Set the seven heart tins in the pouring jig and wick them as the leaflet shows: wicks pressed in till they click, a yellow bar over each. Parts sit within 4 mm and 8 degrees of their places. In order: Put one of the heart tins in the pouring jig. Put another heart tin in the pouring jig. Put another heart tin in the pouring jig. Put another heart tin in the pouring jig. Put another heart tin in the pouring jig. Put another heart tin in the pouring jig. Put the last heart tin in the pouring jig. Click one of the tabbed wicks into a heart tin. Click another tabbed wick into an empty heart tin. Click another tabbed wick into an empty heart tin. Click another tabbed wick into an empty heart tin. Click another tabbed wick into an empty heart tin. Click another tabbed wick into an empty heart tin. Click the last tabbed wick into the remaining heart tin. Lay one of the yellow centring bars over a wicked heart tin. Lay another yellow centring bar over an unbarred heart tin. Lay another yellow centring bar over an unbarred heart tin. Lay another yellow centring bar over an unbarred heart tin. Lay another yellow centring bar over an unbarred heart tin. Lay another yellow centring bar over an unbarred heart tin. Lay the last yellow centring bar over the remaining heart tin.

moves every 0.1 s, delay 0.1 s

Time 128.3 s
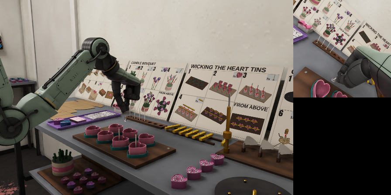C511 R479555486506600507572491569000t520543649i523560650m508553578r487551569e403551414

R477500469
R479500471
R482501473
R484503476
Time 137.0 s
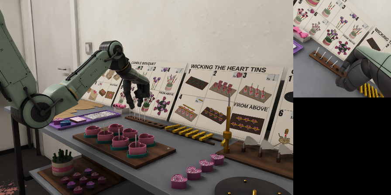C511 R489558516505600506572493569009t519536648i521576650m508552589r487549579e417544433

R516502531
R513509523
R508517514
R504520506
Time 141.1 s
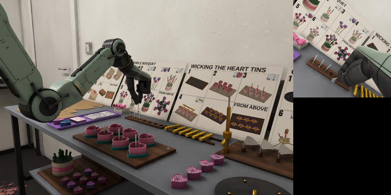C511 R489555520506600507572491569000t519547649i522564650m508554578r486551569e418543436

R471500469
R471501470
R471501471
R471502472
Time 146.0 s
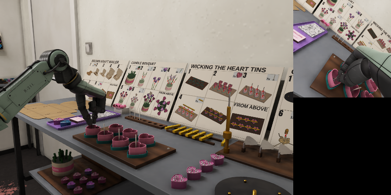C511 R449565479505600506572492569000t519547649i522564650m508554578r486551569e380552391

R499503500
Rt502506498i501495498
Rt500502500i500498500
Rt500499500i500501500
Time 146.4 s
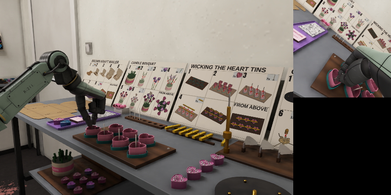C511 R449566479505600506572492569000t520547649i522564650m508554578r486551569e380552391

hold
Rt500499500i500500499
Rt500499500i499505501
Rt500498500i499507500
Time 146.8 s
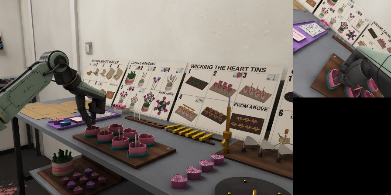C511 R449566479505600506572492569000t519544649i522562650m508554578r486551569e380552391

Rt501494499i499513499m500499503r500499503
Rt501491499i498517499m500499507r500499506
Rt501494499i499509499m500499508r501498507
Rt500497500i499503500m500500506r501499506
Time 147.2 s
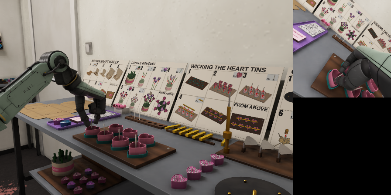C511 R449566479505600506572492569008t520537649i521577650m508552583r486549574e380552391

Ri500498500m500499504r500499504
Rm500500503r500500503
Rm500500503
Ri500499500m500501502
hold
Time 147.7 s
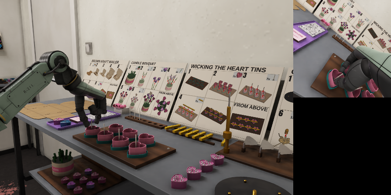C511 R449566479505600506572492569009t520536649i521577650m508552589r487548579e380552391

hold
R501494500
R501487500
R502481502
R505479506
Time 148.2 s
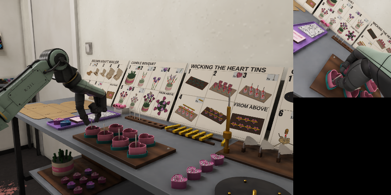C511 R449564479505600507572491569009t520536649i521576650m508552590r487549580e381552392

R512486517
R518494527
R523498531
R525499532
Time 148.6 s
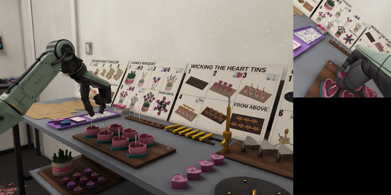C511 R454558486505600506572492569009t520536649i521576650m508552590r487549580e389553403

R523499531
R522500530
R522501531
R523503532
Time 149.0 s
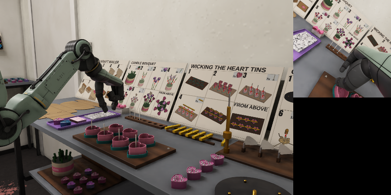C511 R464557499505600506572492569009t520536649i521576650m508552590r487549580e399551416

R523503533
R523501532
R524499531
R525499530
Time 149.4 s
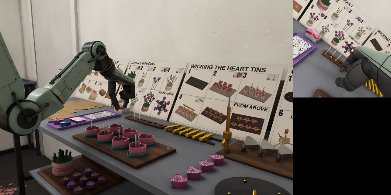C511 R474558514505600506572493569009t520536649i521576650m508552590r487549580e408548428

R525501530
R524502530
R523502529
R520503526
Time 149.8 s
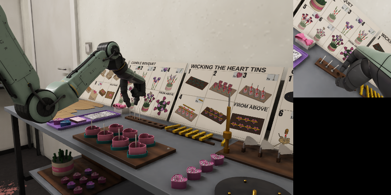C511 R485559527505600506572493569009t520536649i521576650m508552590r487549580e417542439

R514509519
R507516511
R502519505
R501518501
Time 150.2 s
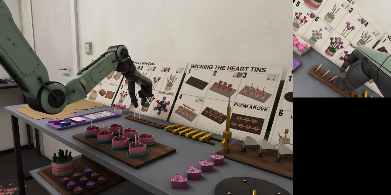C511 R492562536505600506572493569009t520536649i521576650m508552590r487549580e421538445

R501515499
R501511499
hold
R499501500
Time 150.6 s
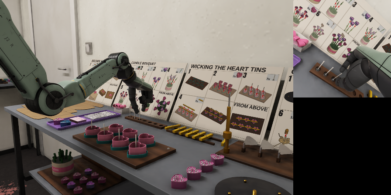C511 R492569536505600506572492569009t520536649i521576650m508552590r487549580e420539443

hold
R500500500
Rt500502500i500499500
R500499501t500505500i500496500
R499499501
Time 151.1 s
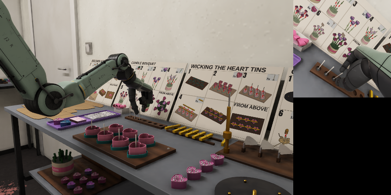C511 R492569536505600506572492569009t520536649i521576650m508552590r487549580e420539443

Rt500505500i501496500
R499500500t500504500i501496500
Rt500504500i501496500
Rt500504500i500496500
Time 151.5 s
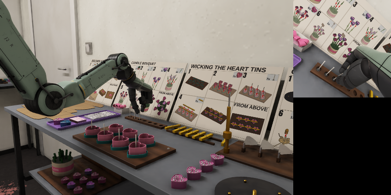C511 R492569536505600506572492569001t520542649i522571650m508552590r487549580e420539443

Rt500505500i500496500
Ri500496500
Rt499505500i500496500
Rt500501499i500499499
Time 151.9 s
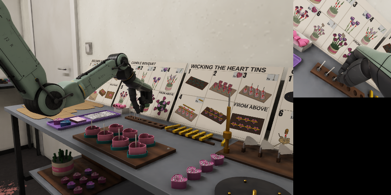C511 R492569536505600506572492569000t520547649i522567650m508552590r487549580e420539443

Rt501505498i501495498m500500498r500500498
Rt501506498i501494498m500499496r500500496
hold
Rm500500496r500500496
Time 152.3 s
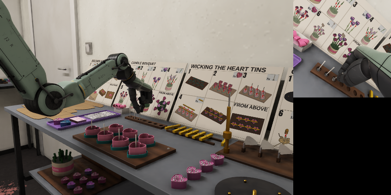C511 R492569536505600506572492569000t520548648i522566650m508552588r487549578e420539443

R500499500m500500496r500500497
R500496500m500500496r500500497
R500492500m500500496r500501497
R500487500
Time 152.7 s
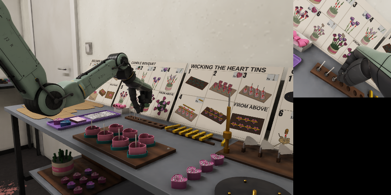C511 R492568536505600506572492569000t520548649i522566650m508552583r487549573e420539443

R500482500m500501497r500501497
R500479498
R500478494
R501484483
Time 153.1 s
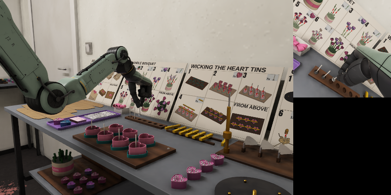C511 R492561536506600507572491569000t520548649i522566650m508553579r487550570e421538445

R502491471
R503497465
R503498463
R503500461
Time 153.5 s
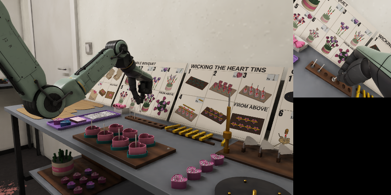C511 R492556525506600507572491569000t520548649i522566650m508553579r487550570e420541439

R504500460
R504500461
R505500461
R504502461
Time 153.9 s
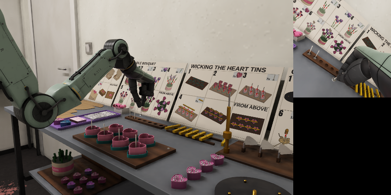C511 R494556508506600507572491569000t520548649i522566650m508553579r487550570e418545429

R503502461
R503501461
R504500462
R504500463
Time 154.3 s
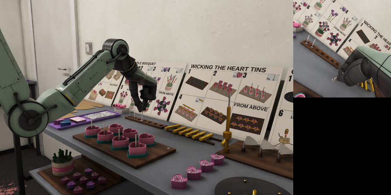C511 R495556491506600507572491569000t520548649i522566650m508553579r487550570e414548421

R503500463
R502500462
R502499463
R502500465
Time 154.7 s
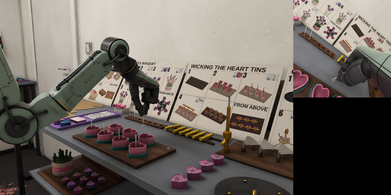C511 R497556474506600507572491569000t520548649i522566650m508553579r487550570e411550414

R503500468
R503501471
R503503475t501504499i500496499r500501500
R502509484t501503499i500497499m500500501r500500502
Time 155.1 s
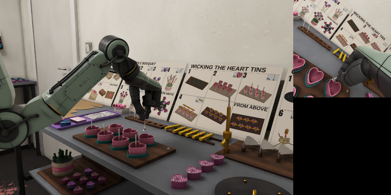C511 R498556460506600507572491569000t520548649i522566650m508553579r487550570e409551409

R500515493m500500502
R500516498r500499502
R500514500m500500502r500500502
R500510501
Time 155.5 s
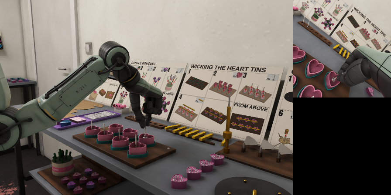C511 R498561455505600507572492569000t520548649i522566650m508553580r487550571e406551407

R500507501
hold
R500501500
hold
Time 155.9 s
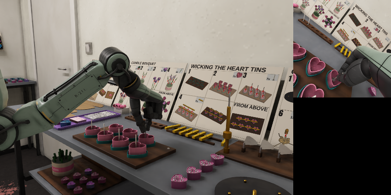C511 R498565455505600506572492569000t520548649i522566650m508553582r487550573e404551407

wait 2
R499500499
R499501499
R499502500
R500503500
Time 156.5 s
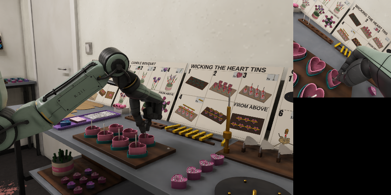C511 R498565455505600506572492569000t520548649i522566650m508553582r487550573e404552407

R501503500
R501502500
R500501500
R499501500
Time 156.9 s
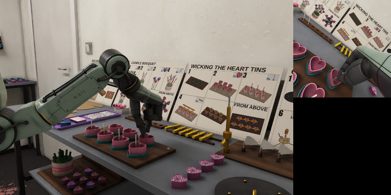C511 R498566455505600506572492569000t520548649i522566650m508553582r487550573e403552407

hold
R500501500
R500502500
hold
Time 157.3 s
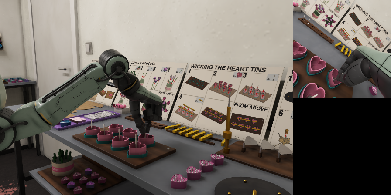C511 R498567455505600506572492569000t520548649i522566650m508553582r487550573e403552407

R500502500
hold
R500502500
Rt501504499i500496499
Rt501505498i501495498m500500499r500500499
Rt501506498m500500498r500500498
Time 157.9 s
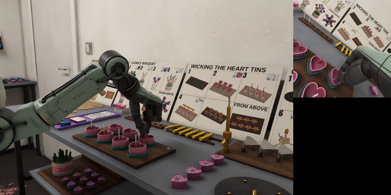C511 R498567455505600506572492569000t520548649i522566650m508553582r487550573e403552406

Ri501494498
Rm500500498r500501498
R500500500r500501498
R501498500m500500498
R501497500
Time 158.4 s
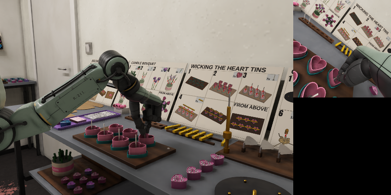C511 R498567455505600506572492569000t520548648i522565650m508553579r487551570e403552406

R500497500t501504499i500496499m500501500
R500497500i500497499m500500502r500499502
Rm500500503
Rr500499503
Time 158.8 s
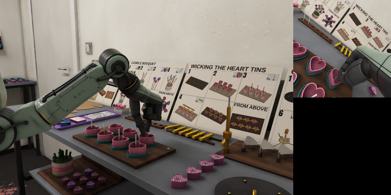C511 R498566455505600506572492569000t520548648i522566650m508553579r487550570e403552407

Rm500500502
hold
R500501500
R500503499
R500504499
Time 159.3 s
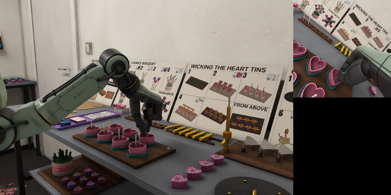C511 R498566455505600506572492569000t520548648i522566650m508553582r487550573e403552407

hold
Rt500502500i500498500
Rt499500500i500501500
Rt500499500
Ri500501500
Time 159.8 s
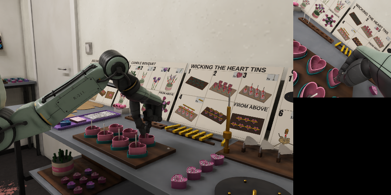C511 R498567455505600506572492569000t520547649i522566651m508553582r487550573e403552406

Rt500499500i500501500
Rt500499500i500502500
Rt500495500i499505500
Rt500491500i499508500m500500503r500499503
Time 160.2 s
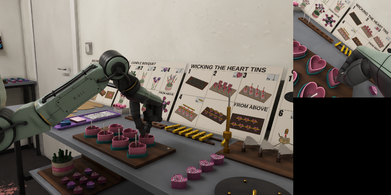C511 R498567455505600506572492569000t520546649i522568650m508553582r487550573e403552406

Ri499507500r500499505
Rr500499506
Rm500500503
hold
